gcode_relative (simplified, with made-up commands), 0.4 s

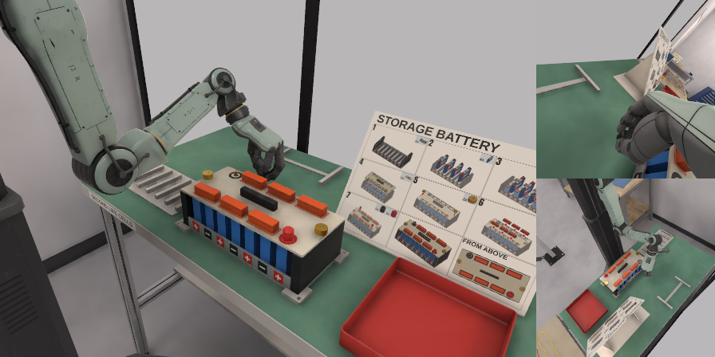R 503 -127 934, 0 0 -100, 20 -98 0, 9, tips 22 43 148, 32 71 149, 7 71 149, -13 51 68. Base. Camera -206 -645 1414, 71 51 -49, 59 -81 2

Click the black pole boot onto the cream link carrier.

G91 G1 X-20.3 Y2.2 Z66.6 A-0.4 B-0.2 C19.5 S0.1
M100 (thumb) -1.0 -0.3 0.8
